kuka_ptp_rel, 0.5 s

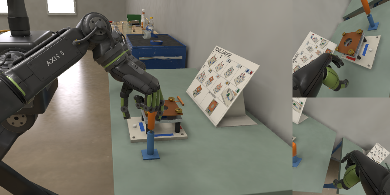R joints 83 88 -52 122 78 -91 46, 394 -401 247, 1 0 -100, 97 -26 1, 41, tips 15 9 124, 15 85 126, 7 44 74, -10 40 66, -22 39 60. L joints 85 48 -76 128 62 -78 43, 433 114 140, 8 11 -99, -83 56 0, 47, tips 15 -16 124, 24 -78 126, 6 -77 125, -10 -40 66, -21 -39 59. Torso joints 393. Base. Camera 318 -952 517, 14 92 -37, 99 -14 2

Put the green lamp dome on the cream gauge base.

R: PTP_REL {A1 -0.03, A2 -0.01, A3 -0.02, A4 -0.08, A5 -0.02, A6 0.05, A7 -0.05}
R: GRIP(40.5)
L: PTP_REL {A1 -4.11, A2 22.47, A3 2.48, A4 5.59, A5 1.51, A6 6.76, A7 -11.96}
L: GRIP(46.7)
